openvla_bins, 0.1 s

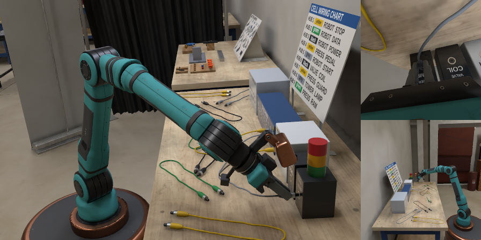R 268 186 960, 77 61 21, 3 -37 93, 13. Base. Camera 608, -8 -93 -37

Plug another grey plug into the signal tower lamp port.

130 128 128 128 128 128 1 128 128 128
